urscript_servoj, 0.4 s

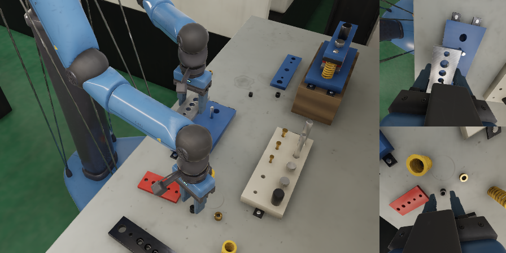R joints 15 13 78 0 -91 -83, 501 -329 43, 0 0 -100, 92 -38 0, 36. L joints -43 9 94 0 -102 127, 381 -61 98, 0 0 -100, 100 -10 0, 56. Torso joints 799. Base. Camera 672 -741 789, -28 63 -73, 91 41 0
servoj([0.2645, 0.2263, 1.3606, 0.0042, -1.5854, -1.4423]) # right
rq_move(158) # right
servoj([-0.7452, 0.1514, 1.6321, -0.0033, -1.7841, 2.2190]) # left
rq_move(103) # left
set_torso([0.799])
set_base([0.000, 0.000, 0.0000])

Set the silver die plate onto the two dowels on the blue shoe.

servoj([0.2644, 0.2217, 1.3690, 0.0042, -1.5875, -1.4422]) # right
servoj([-0.6911, 0.2416, 1.5098, -0.0042, -1.7489, 2.1653]) # left
rq_move(130) # left
set_base([0.000, 0.000, -0.0002])
